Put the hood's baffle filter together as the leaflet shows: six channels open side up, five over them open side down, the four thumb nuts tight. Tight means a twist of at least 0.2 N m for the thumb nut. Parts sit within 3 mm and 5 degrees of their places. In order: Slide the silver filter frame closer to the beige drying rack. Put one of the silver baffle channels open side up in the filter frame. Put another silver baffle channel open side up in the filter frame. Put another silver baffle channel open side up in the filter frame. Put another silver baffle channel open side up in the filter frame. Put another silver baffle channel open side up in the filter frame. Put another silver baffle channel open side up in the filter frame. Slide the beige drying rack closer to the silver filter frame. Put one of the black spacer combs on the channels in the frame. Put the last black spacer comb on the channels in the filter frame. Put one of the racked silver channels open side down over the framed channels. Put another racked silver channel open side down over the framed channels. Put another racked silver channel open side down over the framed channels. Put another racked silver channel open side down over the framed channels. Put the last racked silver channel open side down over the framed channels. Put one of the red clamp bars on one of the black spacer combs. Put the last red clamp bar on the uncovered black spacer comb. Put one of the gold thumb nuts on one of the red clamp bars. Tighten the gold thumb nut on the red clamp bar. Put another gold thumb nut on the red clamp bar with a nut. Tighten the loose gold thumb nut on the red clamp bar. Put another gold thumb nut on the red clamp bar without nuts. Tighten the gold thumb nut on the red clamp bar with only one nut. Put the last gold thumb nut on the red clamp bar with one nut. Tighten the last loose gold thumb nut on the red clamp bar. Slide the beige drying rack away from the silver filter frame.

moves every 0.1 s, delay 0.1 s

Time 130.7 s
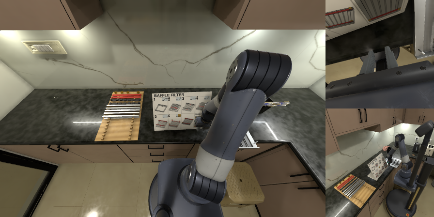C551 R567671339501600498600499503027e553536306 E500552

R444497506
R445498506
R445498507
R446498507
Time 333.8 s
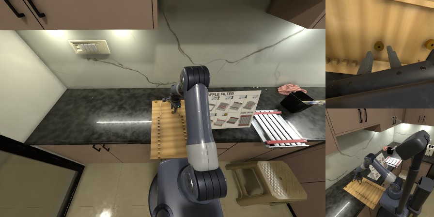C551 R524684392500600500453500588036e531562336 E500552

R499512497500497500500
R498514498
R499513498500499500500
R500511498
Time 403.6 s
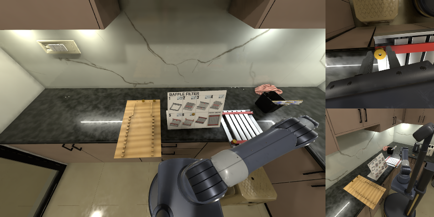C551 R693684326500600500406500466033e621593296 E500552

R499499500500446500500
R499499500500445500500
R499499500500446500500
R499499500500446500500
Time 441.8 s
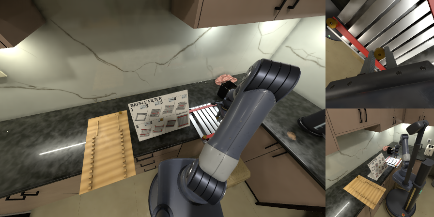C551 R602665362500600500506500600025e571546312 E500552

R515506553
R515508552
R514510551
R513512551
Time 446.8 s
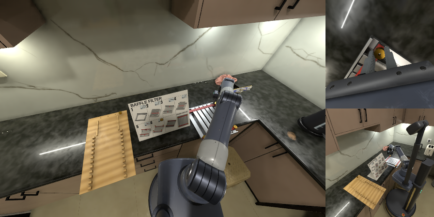C551 R620684411500600500590500457024e582599340 E500552

R500501500500555500500
R500501500501554500500
R500501500501554500500
R501501499500554500500
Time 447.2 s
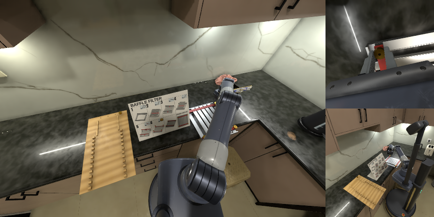C551 R620684411500600500530500405024e582598340 E500552

R501501499500554500500
R501501500500554500500
R501501500500554500500
R501501499501554500500
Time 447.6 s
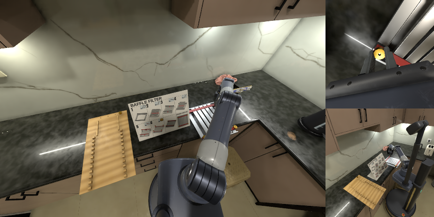C551 R620684411500600500452500413024e582599341 E500552

R501501499501554500500
R501501499500554500500
R501501499500554500500
R500501499500550500500
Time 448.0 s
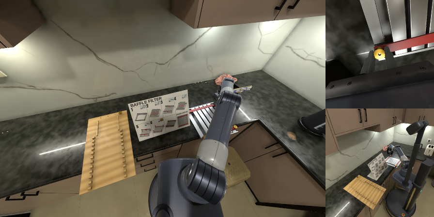C551 R620684411500600500403500475024e582599340 E500552

R500501499500531500500
R500501498500511500500
hold
hold
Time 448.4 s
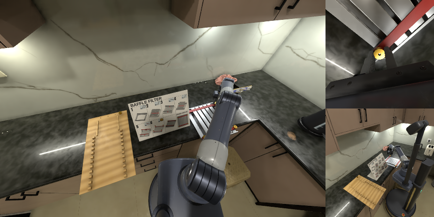C551 R620684411500600500403500523024e582599340 E500552

R500501499500500500514
R500501499500500500509
hold
hold
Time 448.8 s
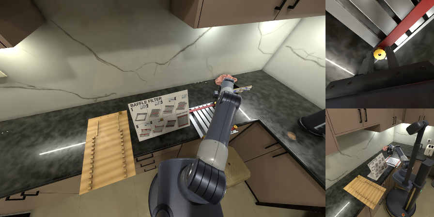C551 R620685411500600500403500523033e582600340 E500552

R500499499500497500500
R500499499500478500500
R500499499500458500500
R499499499500450500500
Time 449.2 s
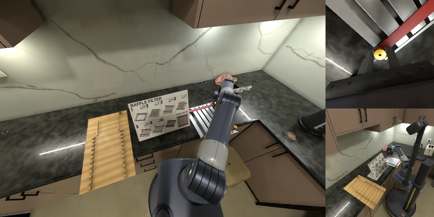C551 R620685411500600500400500509033e582600340 E500552

R499499499500448500500
R499499499500447500500
R500499499500447500500
R500499499501448500500
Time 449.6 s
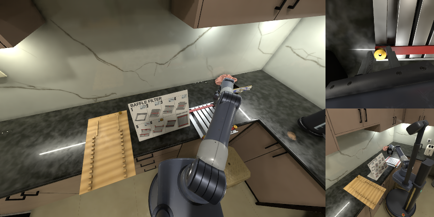C551 R620685411500600500423500437033e582600340 E500552

R500499499501448500500
R499499499500448500500
R499499499500448500500
R499499499500448500500
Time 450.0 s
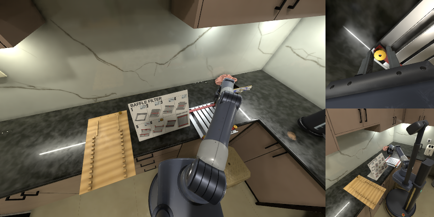C551 R620685411500600500491500400033e582599340 E500552

R500499499500448499500
R500499499500448499500
R500499499500448500500
R500499499500448500500
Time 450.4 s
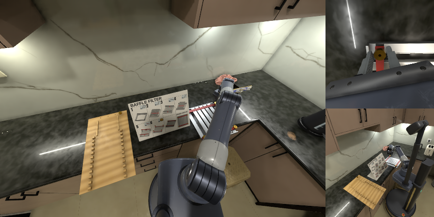C551 R620685411500600500564500423033e582599340 E500552

R499499499500448500500
R499499499500447500500
R500499500500447500500
R500499499500448500500
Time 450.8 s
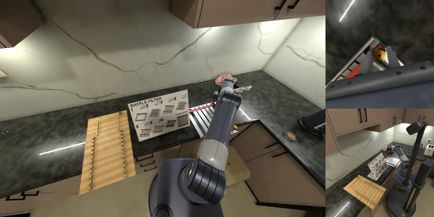C551 R620685411500600500598500482033e582599340 E500552

R500499498500449499500
R500499499500448499500
R499499499500447500500
R499499499500447500500
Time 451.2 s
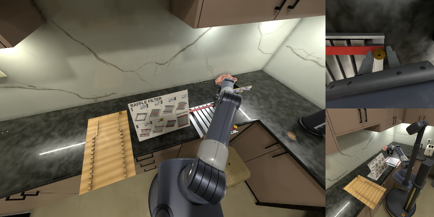C551 R620685411500600500576500565033e582599340 E500552

R500499499500447500500
R500500499500448500500
R499500499500452500500
R499498499500471500500
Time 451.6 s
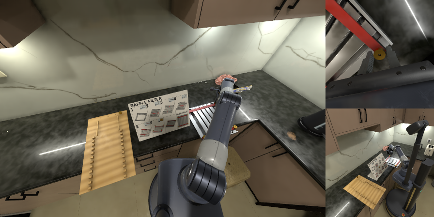C551 R620685411500600500505500600033e582599340 E500552

R499498499500493500467
R500498499501520500500
R500499499501542500500
R500499499500551500500
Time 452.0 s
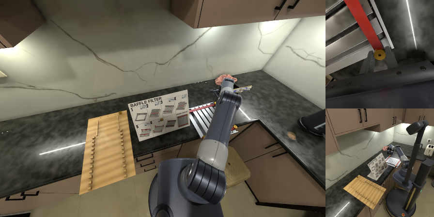C551 R620684411500600500493500600027e582599340 E500552

R500499499500553500500
R500499499500552500500
R500499499500552500500
R500498499500552500500
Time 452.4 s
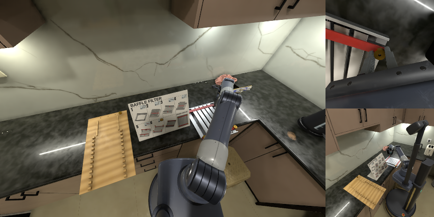C551 R620685411500600500565500576026e582599340 E500552

R500498498500552500500
R500498499500553500500
R500498499500553500500
R500498499500553500500
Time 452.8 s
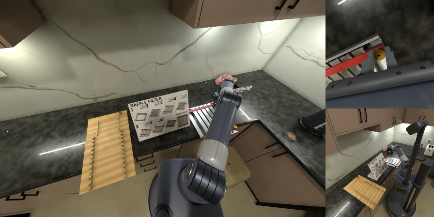C551 R620685411500600500600500507026e582599340 E500552

R500498499500552500500
R500498499500552500500
R500498499501552500500
R500498499501552500500
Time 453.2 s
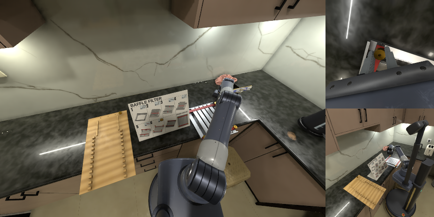C551 R620685411500600500581500441026e582599340 E500552

R500498499500553500500
R500498499500553501500
R500498499501552500500
R500498499500552500500
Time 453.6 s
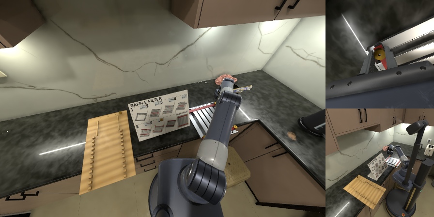C551 R620685411500600500505500400026e582599340 E500552

R500498499500552500500
R500498499500552500500
R500498499500552500500
R500498499500552500500
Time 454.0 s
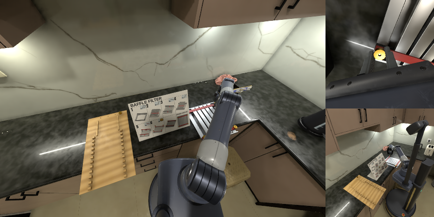C551 R620685411500600500432500426026e582599340 E500552

R500498499500552500500
R500498499500552500500
R500498499500549500500
R500498499500530500500
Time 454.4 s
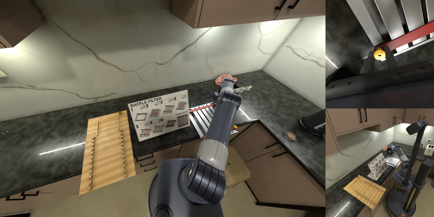C551 R620685411500600500400500497026e582599340 E500552

R500498499500510500500
hold
hold
R500498499500500500514
